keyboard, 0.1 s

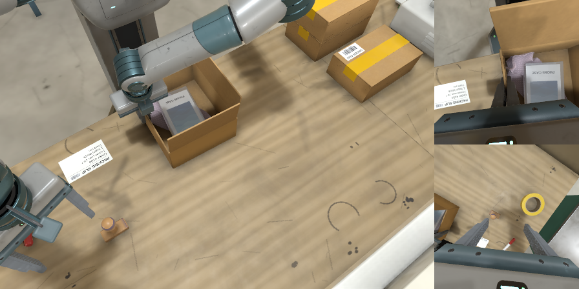R -267 568 135, 1 100 0, -57 1 -82, 100. L -208 775 517, -12 97 21, 86 0 51, 4. Camera 809, -1 88 48, 100 1 0

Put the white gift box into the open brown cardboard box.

L> a1 s4
